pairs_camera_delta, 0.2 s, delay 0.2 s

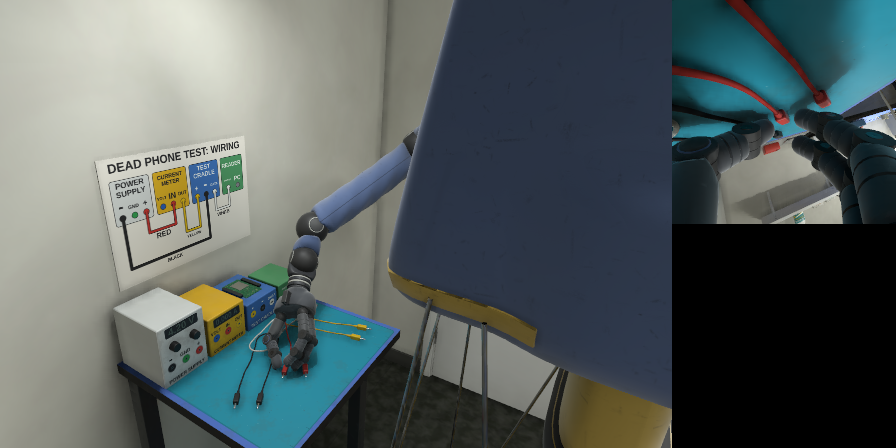R -117 313 956, -12 81 -57, 87 -19 -45, 18, tips 0 -21 177, 15 20 178, -15 20 178. Camera 660, 1 -93 -35

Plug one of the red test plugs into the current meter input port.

position x=+0 y=+1 z=+2 rotation rx=+0.0 ry=-0.8 rz=+2.1 grip=+1 thumb thumb_x=+0 thumb_y=+0 thumb_z=+0 index index_x=+0 index_y=+0 index_z=+0 middle middle_x=+0 middle_y=+0 middle_z=+0
